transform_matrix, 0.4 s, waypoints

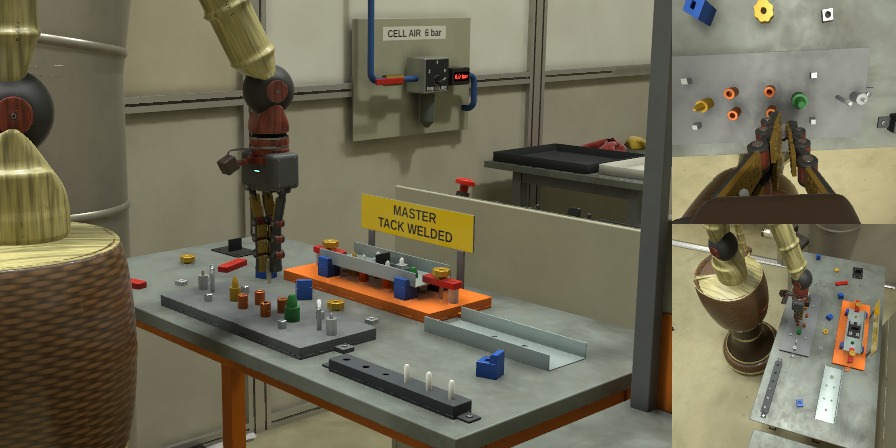R 432 -34 115, 0 -1 -100, 23 -97 1, 7. Base. Camera -264 -1592 530, 45 87 -20, 89 -46 0
matrix: 0.974 0.227 0.002 0.432 0.227 -0.974 -0.014 -0.034 -0.001 0.014 -1.000 0.115; gripper: 0.007
base: 0.000 0.000 0.000

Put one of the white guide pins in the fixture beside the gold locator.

matrix: 0.974 0.226 0.001 0.422 0.226 -0.974 0.002 0.047 0.001 -0.002 -1.000 0.098; gripper: 0.004
